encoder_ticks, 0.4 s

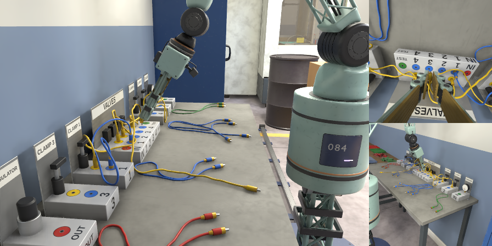R joints 73 32 136 16 -18 -2, 202 -668 963, 6 -49 -87, 100 6 4, 12. Torso joints 155. Camera 1160 -372 1249, -94 -16 -31, -17 99 -1
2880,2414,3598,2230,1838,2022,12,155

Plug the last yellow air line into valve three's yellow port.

2889,2457,3542,2258,1833,1986,0,155
